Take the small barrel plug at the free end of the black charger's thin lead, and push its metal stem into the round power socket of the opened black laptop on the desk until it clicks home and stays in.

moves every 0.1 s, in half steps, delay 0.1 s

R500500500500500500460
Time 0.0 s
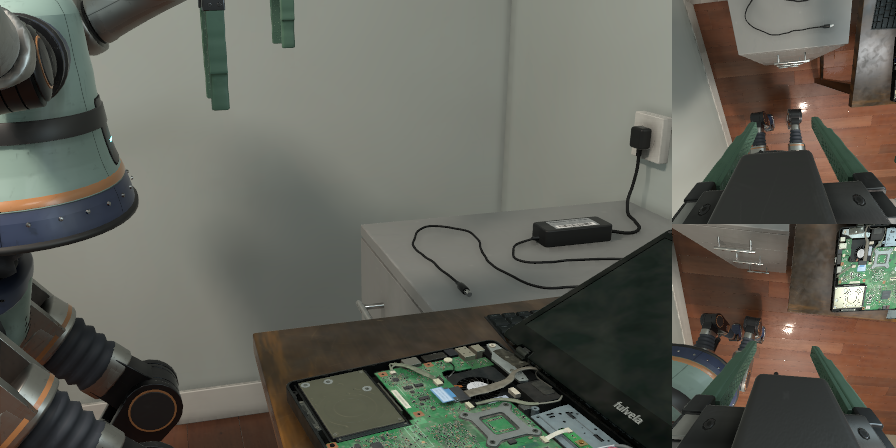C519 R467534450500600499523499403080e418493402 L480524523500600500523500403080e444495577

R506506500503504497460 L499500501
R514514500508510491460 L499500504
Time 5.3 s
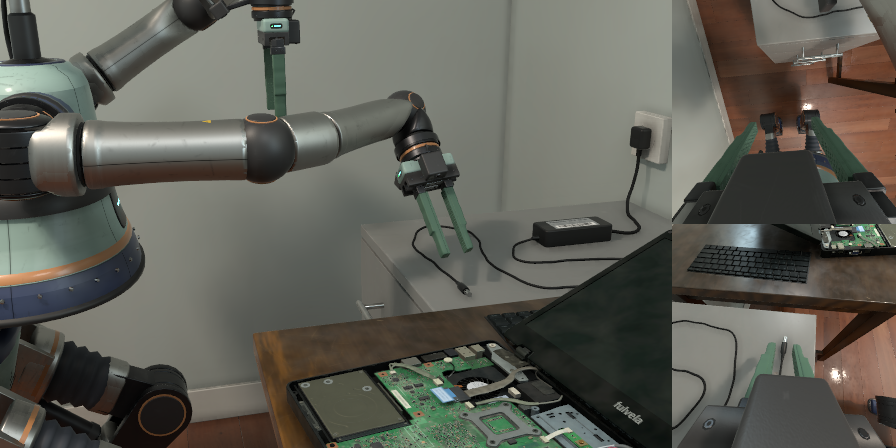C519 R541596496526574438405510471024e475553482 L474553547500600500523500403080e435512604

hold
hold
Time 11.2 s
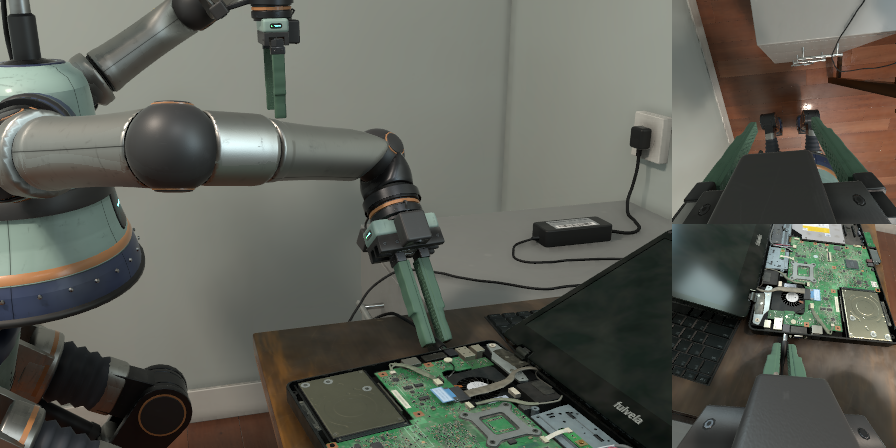C519 R526599433524575438407499463010e461539422 L474553547500600500523500403080e435512604

hold
hold
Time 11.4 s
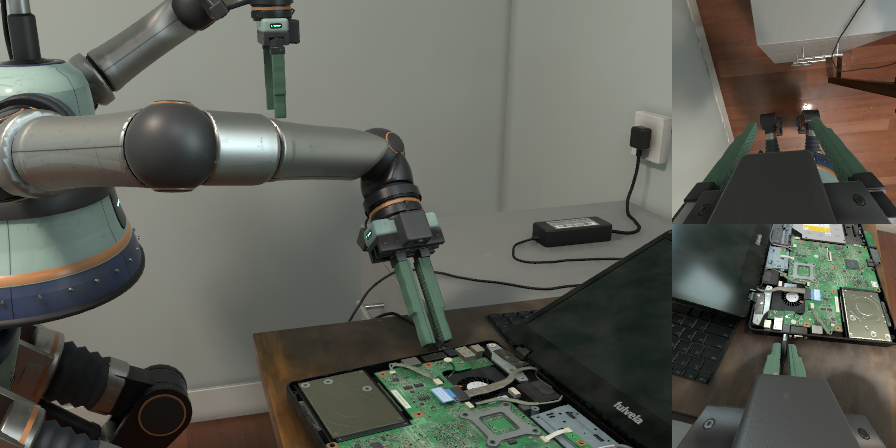C519 R526599433524575438407499463010e461539422 L474553547500600500523500403080e435512604

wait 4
R501500496
R501500499
R500500500
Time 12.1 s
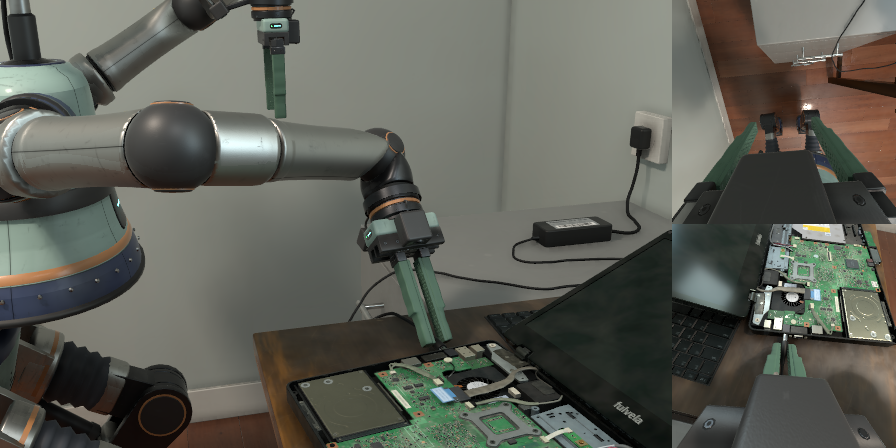C519 R526599433524575438407499463010e461539422 L474553547500600500523500403080e435512604

hold
R500500497
R501500496
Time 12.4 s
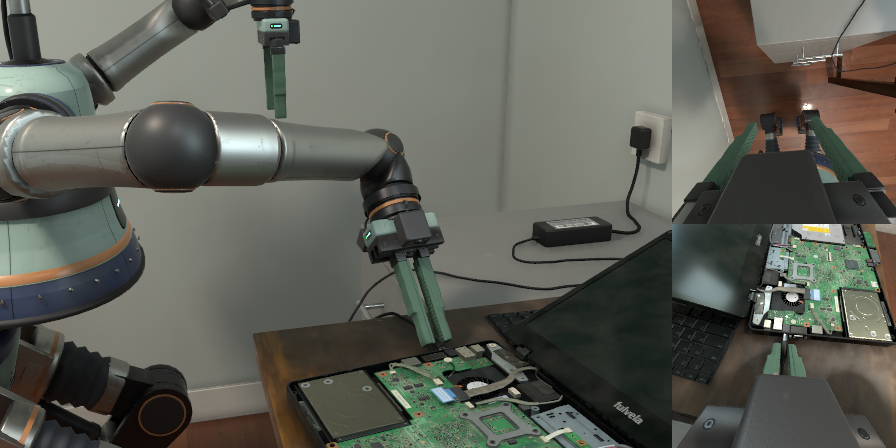C519 R526599433524575438407499463010e461539422 L474553547500600500523500403080e435512604

R503500494
R501500493
hold
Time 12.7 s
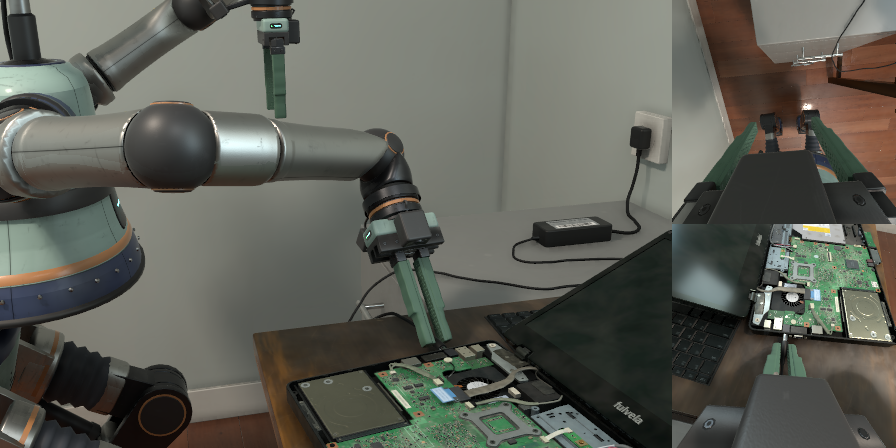C519 R526599433524575438407499463010e461539422 L474553547500600500523500403080e435512604

R503500491
hold
hold
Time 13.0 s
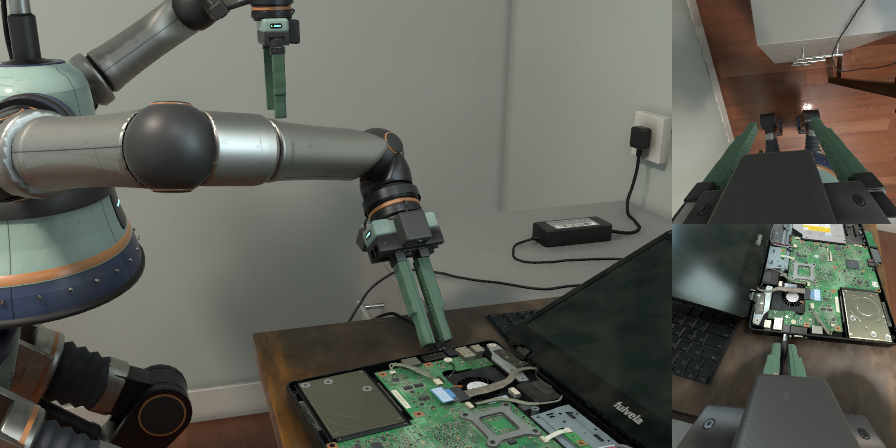C519 R526599433524575438407499463010e460539422 L474553547500600500523500403080e435512604

R501500499
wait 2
R503500494
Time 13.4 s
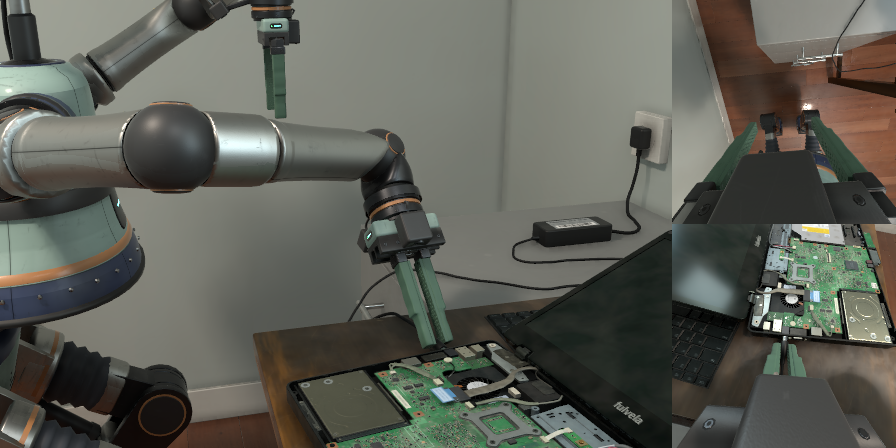C519 R526599432524575438407499463010e460539422 L474553547500600500523500403080e435512604

R505500491
R505500489
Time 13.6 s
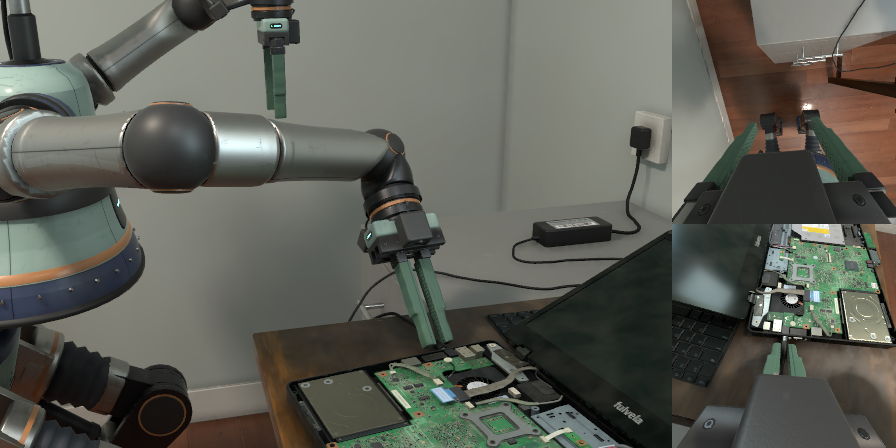C519 R526599432524575438407499463010e460539422 L474553547500600500523500403080e435512604

R507500487
R508500486
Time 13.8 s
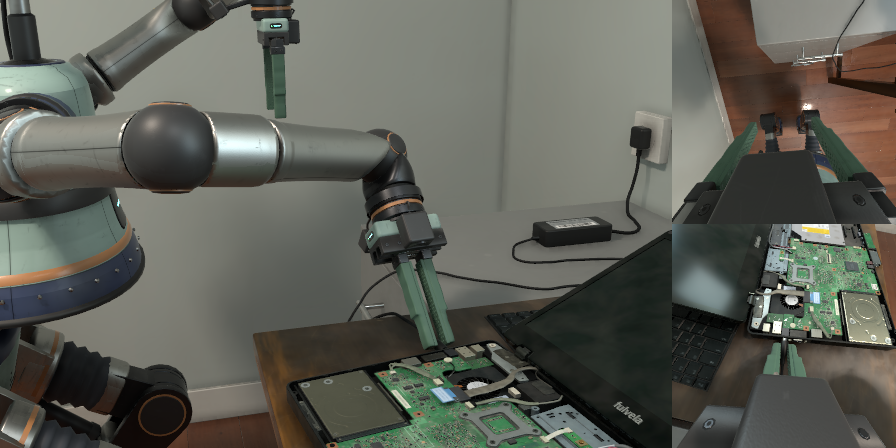C519 R526599431524575438407499463010e460540421 L474553547500600500523500403080e435512604

R508500486
R505500489
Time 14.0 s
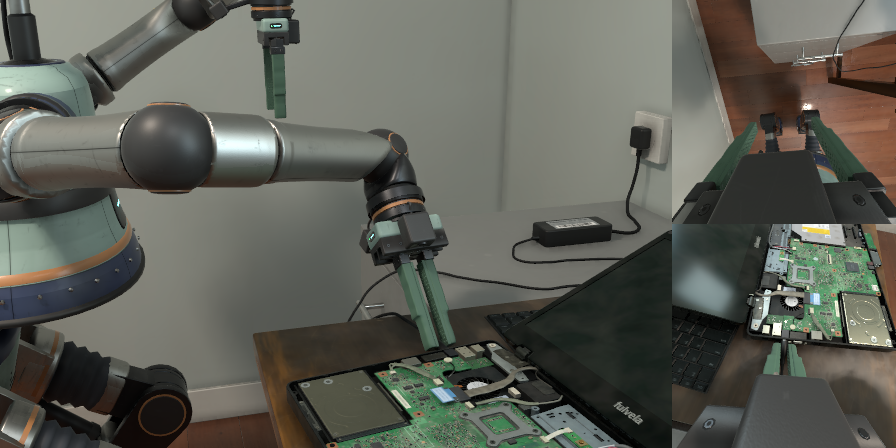C519 R527599430523575438407499464010e460540421 L474553547500600500523500403080e435512604

R505500489
hold
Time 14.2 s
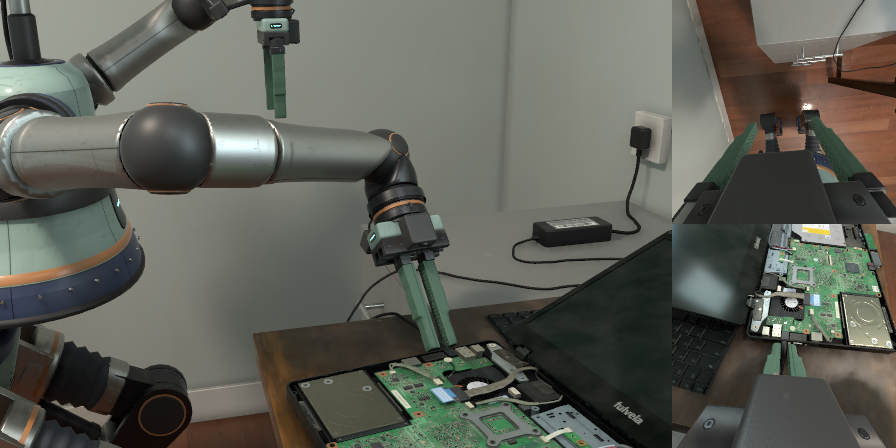C519 R527599430523575438407499463010e460540421 L474553547500600500523500403080e435512604

hold
R504500493
R503500497
R501500499
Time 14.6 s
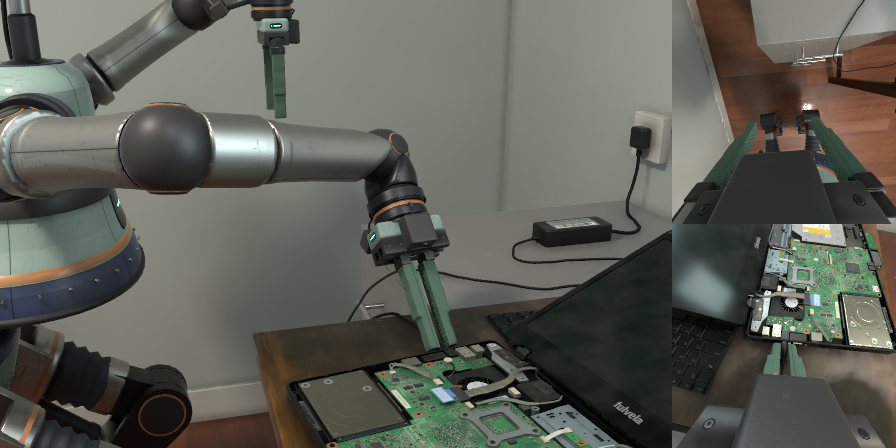C519 R527599430523575439407499463010e460540421 L474553547500600500523500403080e435512604

R501500501
hold
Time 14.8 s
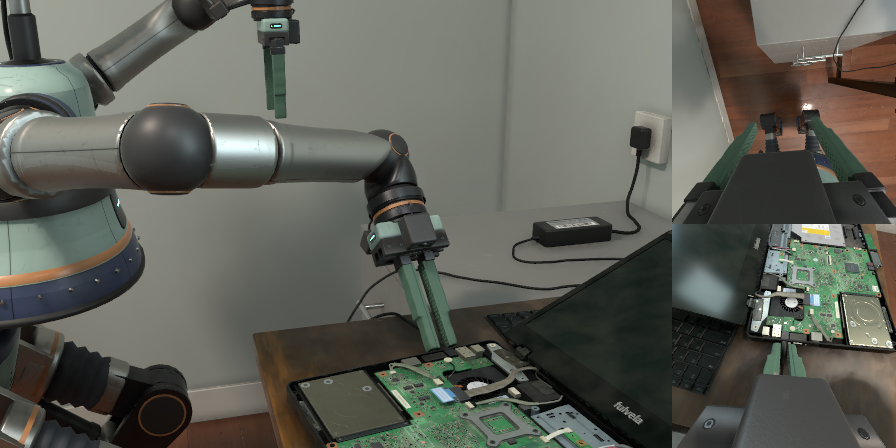C519 R527599430524575438407499464010e460540421 L474553547500600500523500403080e435512604

hold
hold
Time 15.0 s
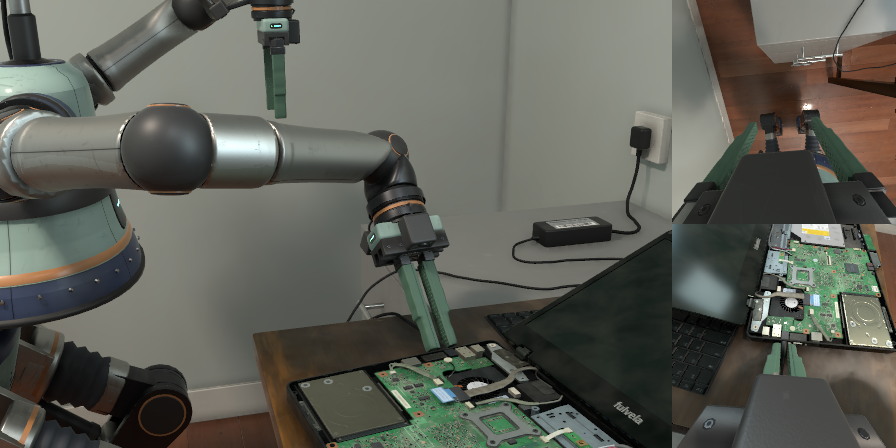C519 R527599430524575438407499464010e460540421 L474553547500600500523500403080e435512604

hold
hold
R501500501500500500524
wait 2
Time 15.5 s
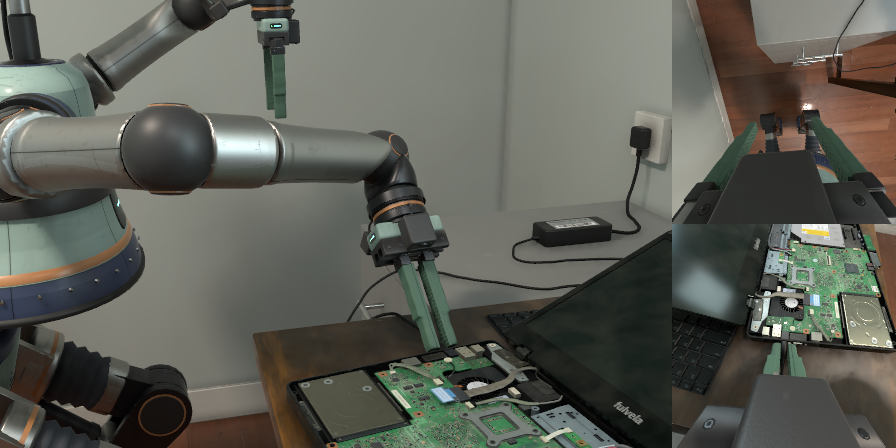C519 R527599430524574438407499464013e460540421 L474553547500600500523500403080e435512604

hold
hold
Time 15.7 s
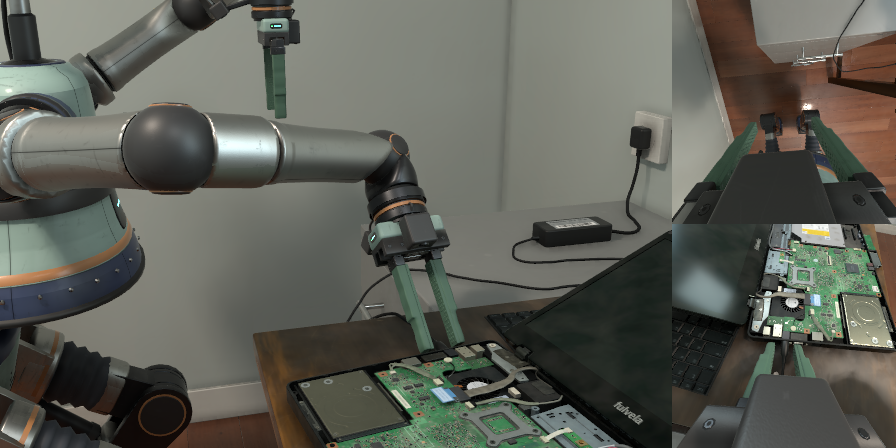C519 R527599430524575438407499464031e460540421 L474553547500600500523500403080e435512604

hold
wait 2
R497486503
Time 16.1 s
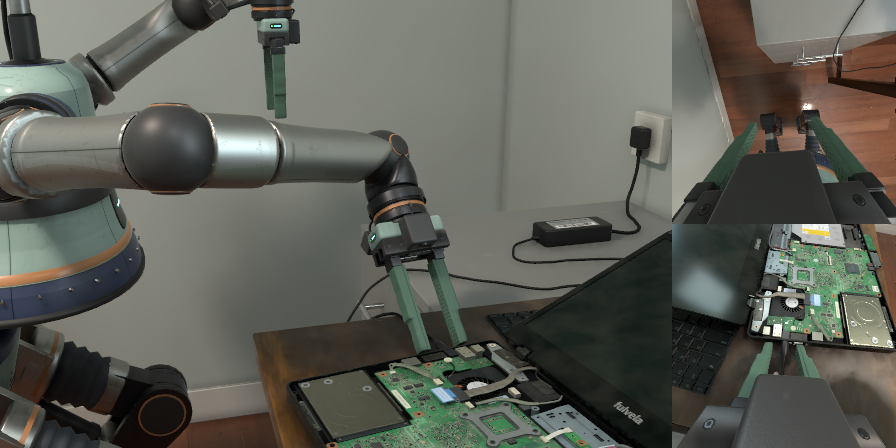C519 R527599430524574438407499464034e460540421 L474553547500600500523500403080e435512604

R496470507
R494448519
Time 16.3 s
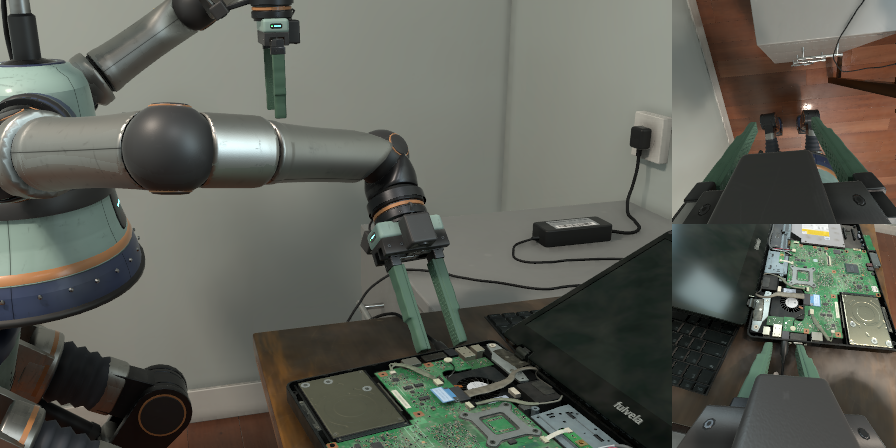C519 R527598431524575438407499464034e460539421 L474553547500600500523500403080e435512604

R491432530
R487428537
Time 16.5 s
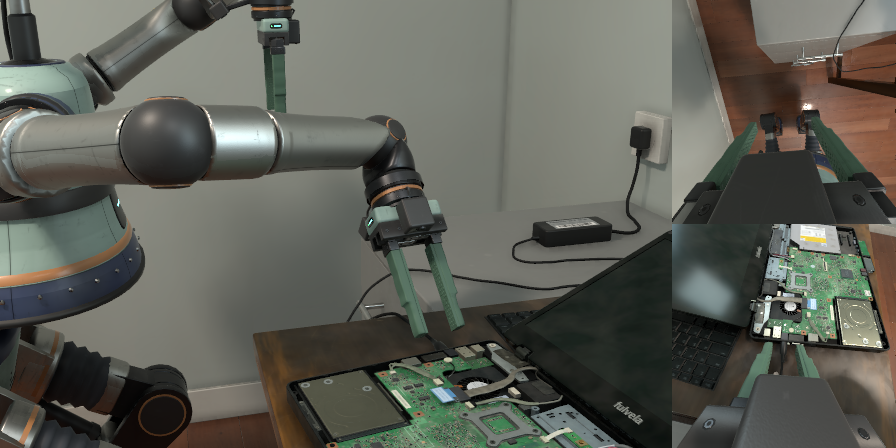C519 R526592432524575438407499464034e460537422 L474553547500600500523500403080e435512604

R486434539
R487450534e503470517
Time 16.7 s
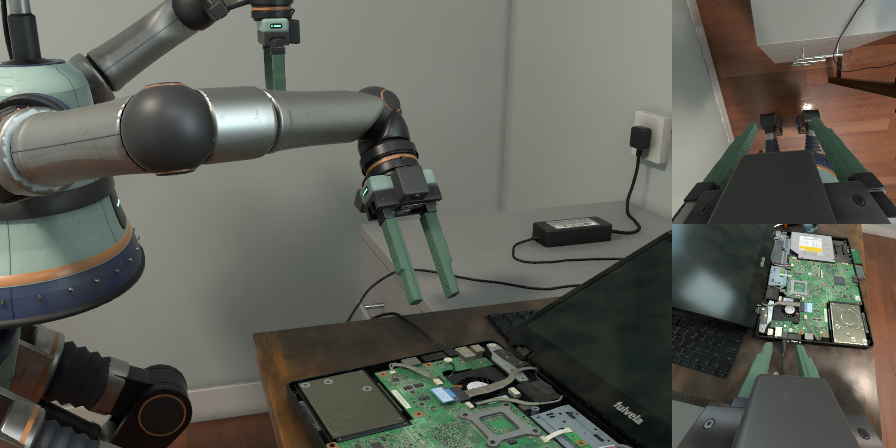C519 R525584436524575438407499463034e460534423 L474553547500600500523500403080e435512604

R488464527e502470516
R493482516e502482510
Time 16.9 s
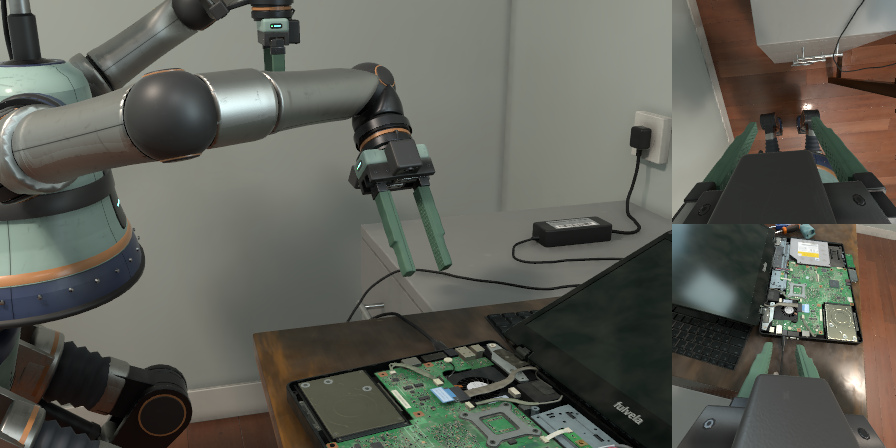C519 R523579440524575438407499463034e461531425 L474553547500600500523500403080e435512604

hold
hold
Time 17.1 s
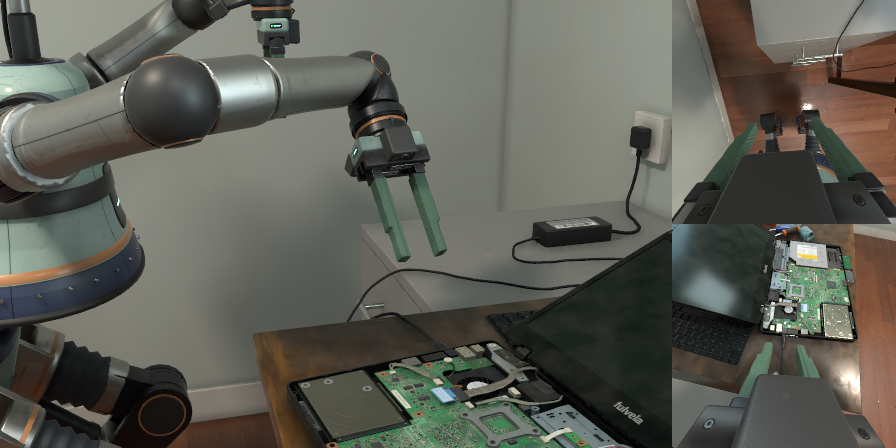C519 R522576442524574438407499463034e461529426 L474553547500600500523500403080e435512604

hold
hold
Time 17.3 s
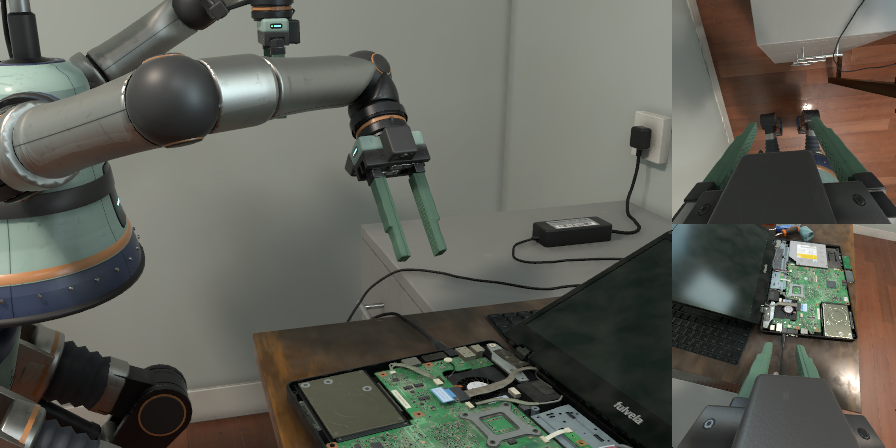C519 R523576442524575438407499464034e461529426 L474553547500600500523500403080e435512604

hold
hold
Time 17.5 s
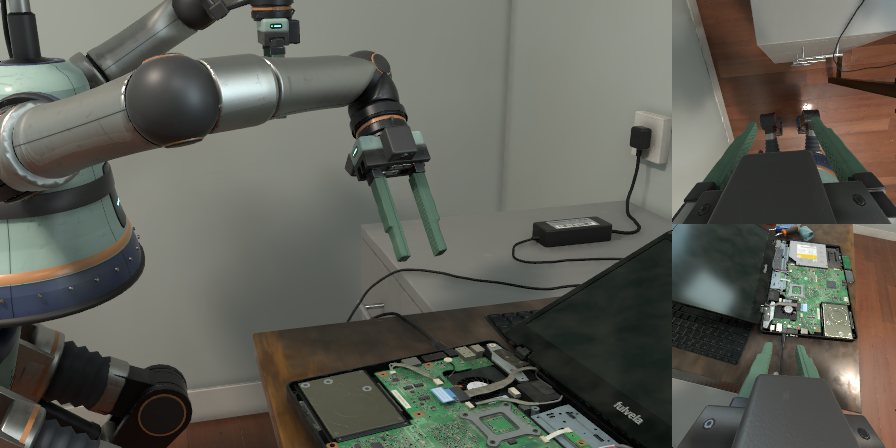C519 R523576442524575438407499464034e461529426 L474553547500600500523500403080e435512604

hold
hold
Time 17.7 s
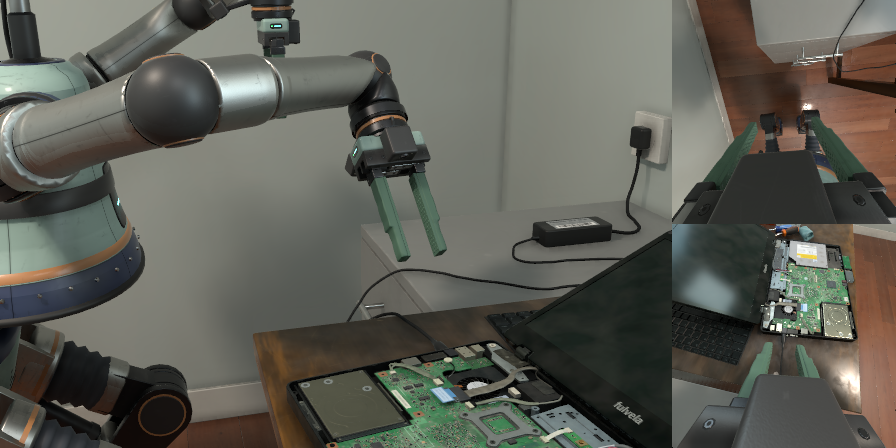C519 R523576442524575438407499464034e461529426 L474553547500600500523500403080e435512604

hold
